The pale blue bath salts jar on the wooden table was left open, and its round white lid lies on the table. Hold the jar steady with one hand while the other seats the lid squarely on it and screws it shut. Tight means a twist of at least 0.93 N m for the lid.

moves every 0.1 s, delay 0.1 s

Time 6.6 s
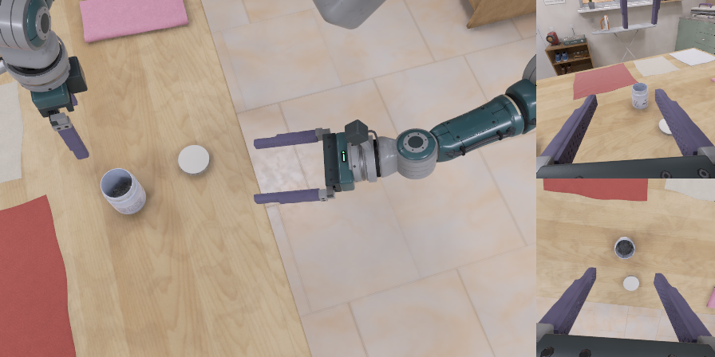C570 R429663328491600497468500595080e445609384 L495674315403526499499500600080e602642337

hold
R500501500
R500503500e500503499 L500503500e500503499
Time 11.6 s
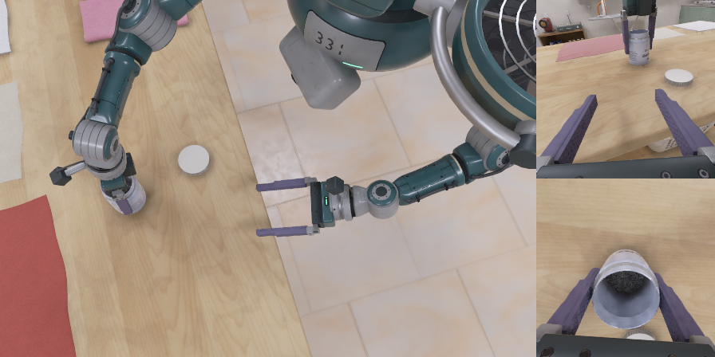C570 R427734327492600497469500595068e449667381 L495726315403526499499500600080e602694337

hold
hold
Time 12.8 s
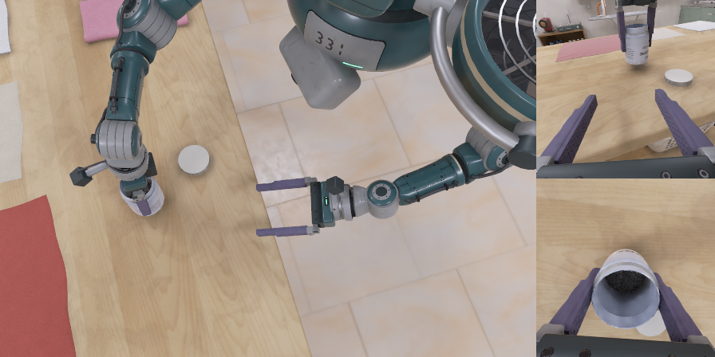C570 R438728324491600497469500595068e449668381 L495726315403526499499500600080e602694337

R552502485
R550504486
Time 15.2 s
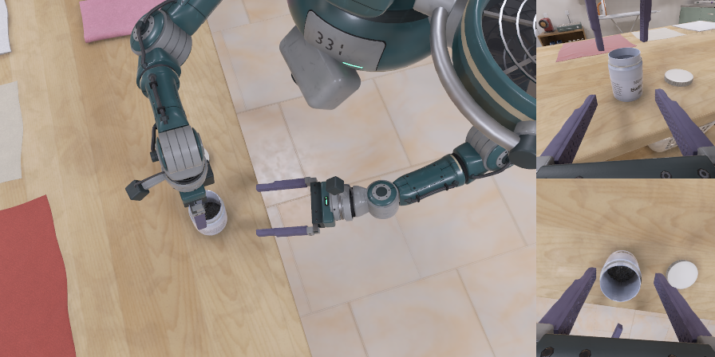C570 R465715316495600497463501593080e456666370 L495726315403526499499500600080e602694337

R492503551502481497500e471495545 L496502501
R494515553502480497500 L491502501
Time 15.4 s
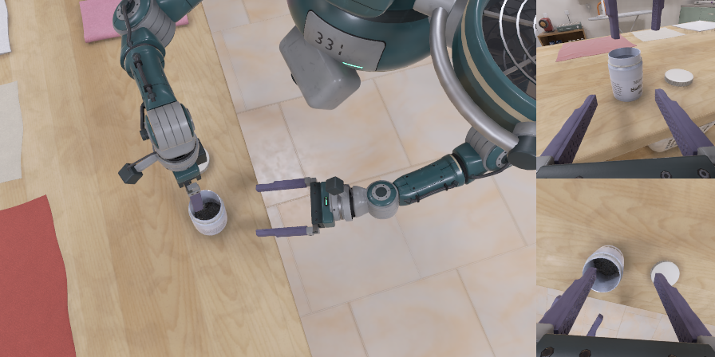C570 R463712325497600497453501588080e449663376 L495726315403526499499500600080e602694337

R495525550503479498500 L485503500
R495530545502479498500 L479505500
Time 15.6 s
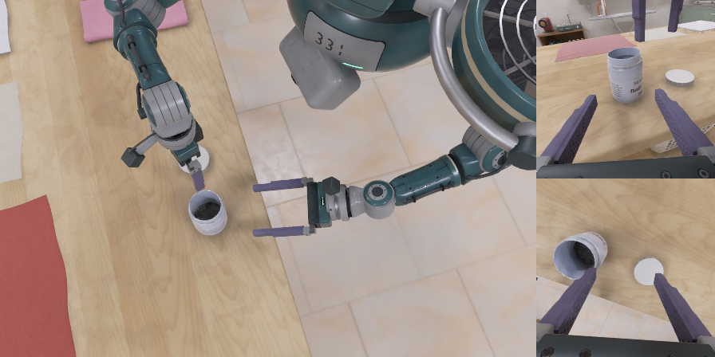C570 R462716335499600498441501581080e445663386 L493726315403526499499500600080e600695337

R497534534502480499500 L477507500
R498534524501482500500 L477507500
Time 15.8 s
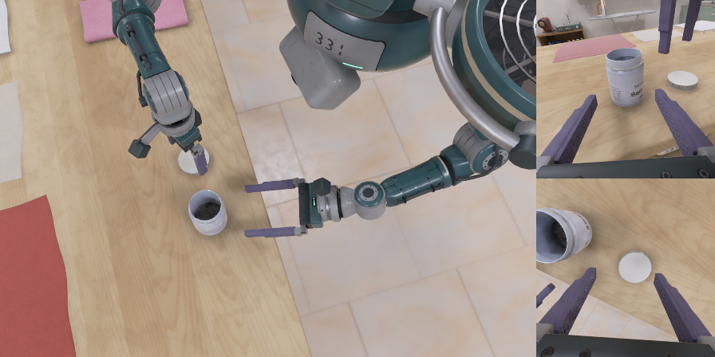C570 R461722344500600499430501571080e442664395 L488727315403526499499500600080e596696336

R499527513500486500500 L482505499
R499518506500490500500 L487504500
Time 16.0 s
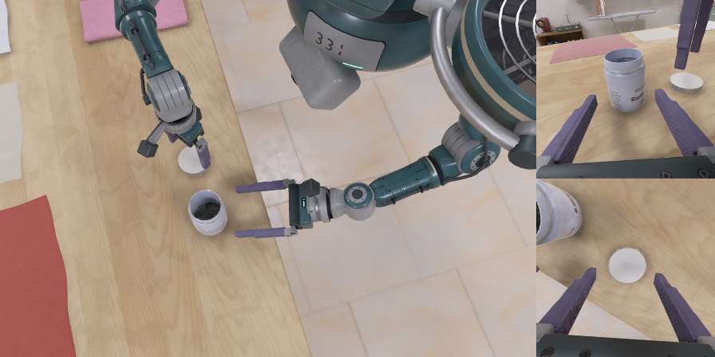C570 R461729348500600500422500562080e442665399 L484729315403525499499500600080e591697337

R499509502 L494502500
hold
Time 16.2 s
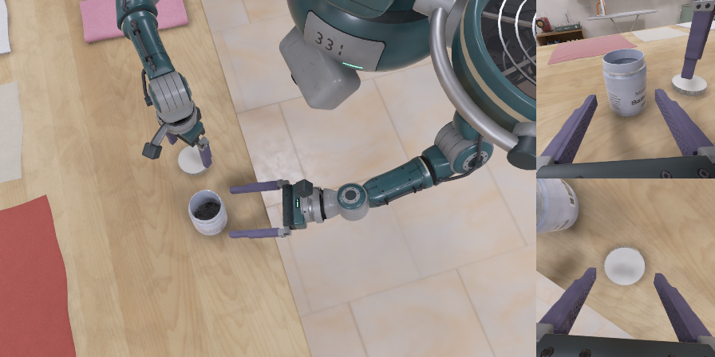C570 R460732349500600500418500557080e442665401 L481729316403526499499500600080e588697337

hold
hold
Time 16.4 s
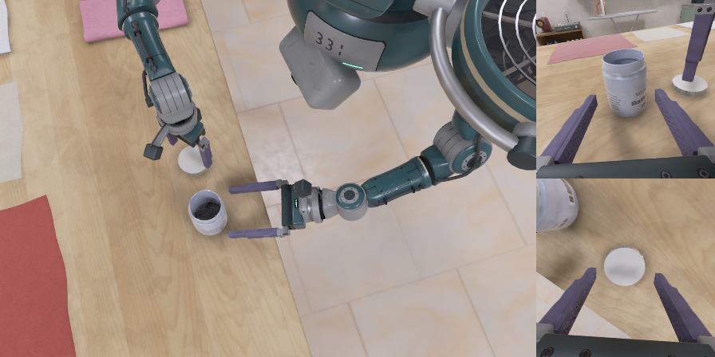C570 R460732349500600500418500557080e442666401 L481729315403526499499500600080e588697337

R501502500 L496502501
R502506499 L491504501
R502512499 L482506501
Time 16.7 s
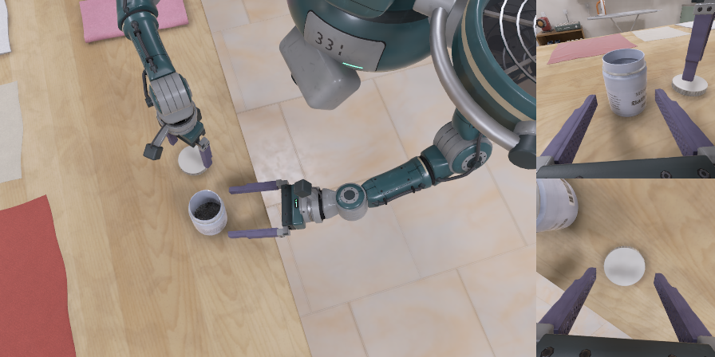C570 R460733349500600500418500557080e442666401 L481730315403526499499500600080e587697337

R502516499 L475507500
R501518499 L471507500
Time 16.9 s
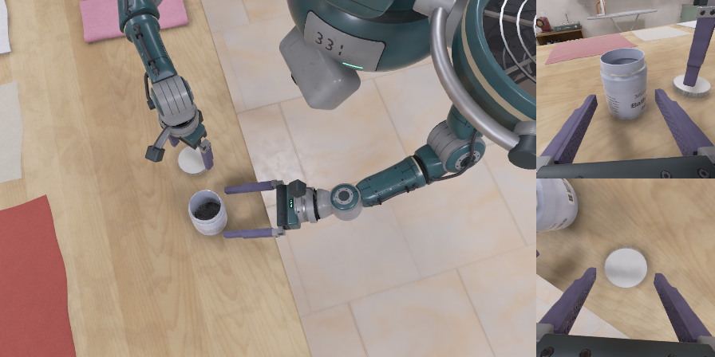C570 R461735349500600500418500557080e443667400 L478731316403526499499500600080e584697337

R501518499 L472507500
R500514499 L479506500
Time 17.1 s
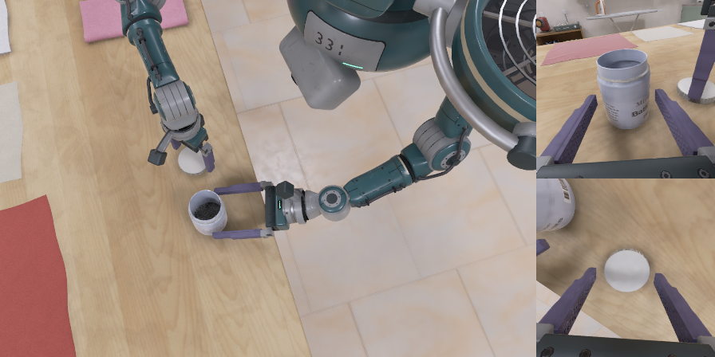C570 R461738349500600500418500557080e444668400 L472732316403525499499500600080e577697338

R501509500 L485504500
R500504500 L492502500
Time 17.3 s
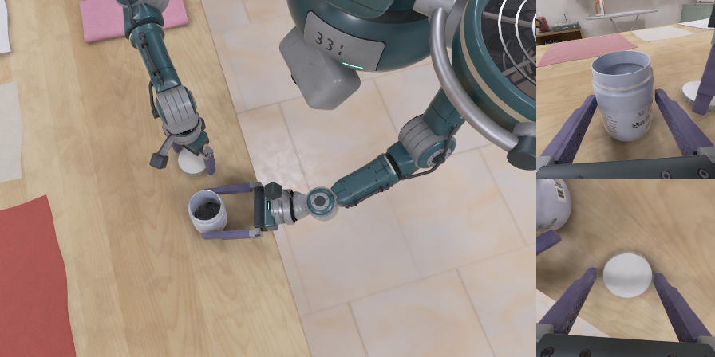C570 R461741348500600500418500557080e445670400 L467733316403525499499500600080e571696339

R500501500
hold
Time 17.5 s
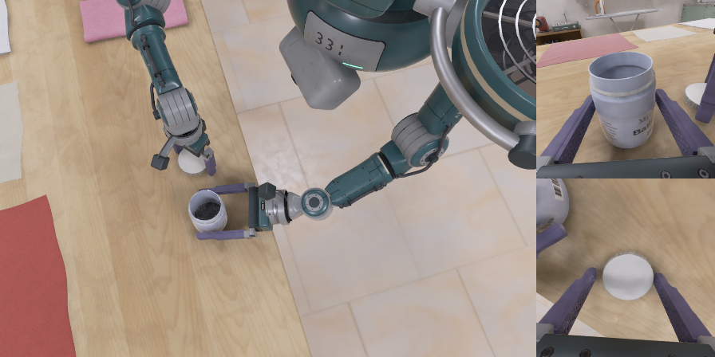C570 R461743348500600500418500557080e445670400 L465734316403525499499500600080e568696339

R500500500500500500472 L501500500500500500472
hold
hold
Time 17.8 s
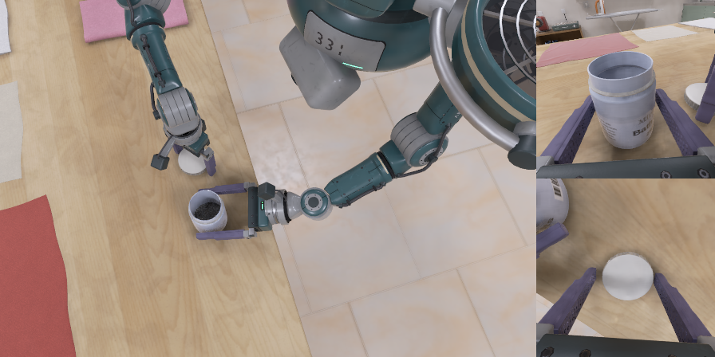C570 R461743348500600500418500557080e445670400 L465734316403526499499500600080e568696339

hold
hold
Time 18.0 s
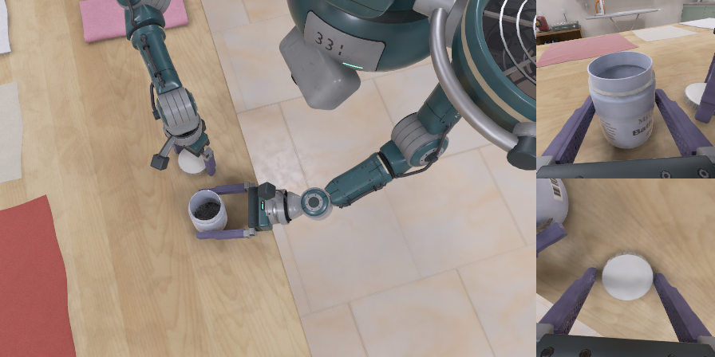C570 R461743348500600500418500557077e445670400 L465734316403526499499500600074e568696339

hold
hold
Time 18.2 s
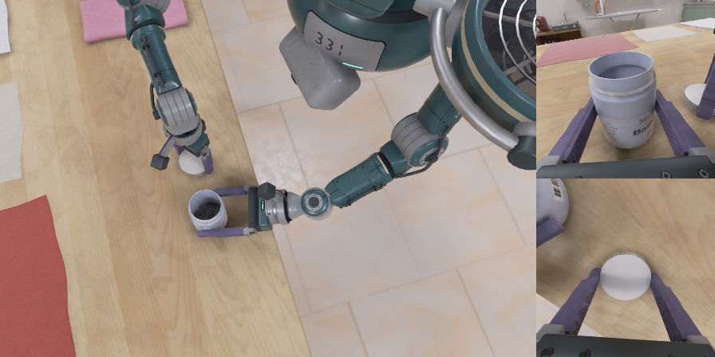C570 R461743348500600500418500557066e445670400 L465734316403526499499500600070e568696339

hold
hold
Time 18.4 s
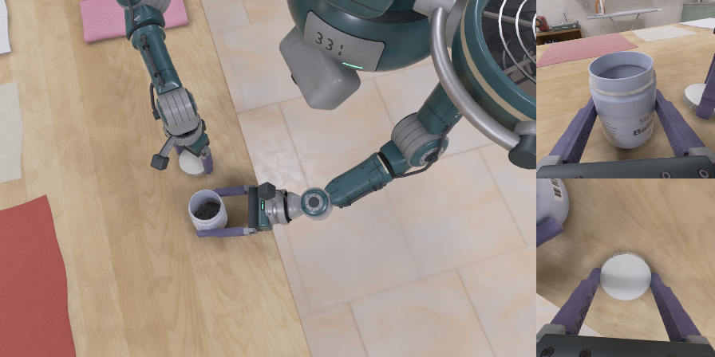C570 R461743348500600500418500557066e445670400 L465734316403526499499500600070e568696339

hold
R500494500
R500486500
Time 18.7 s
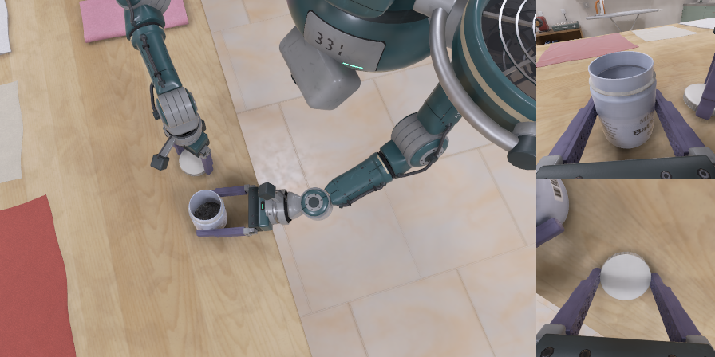C570 R461743348500600500418500557066e445670400 L465734316403526499499500600070e568696339

R500473500
R500463500500499500500
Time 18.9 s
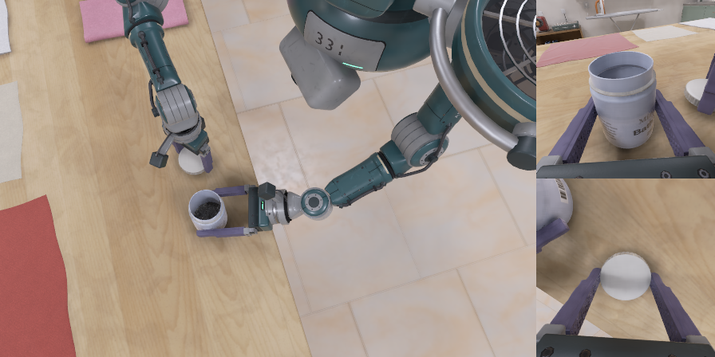C570 R461739348500600500418500557066e444669400 L465734316403526499499500600070e568696339

R500454496
R502452491
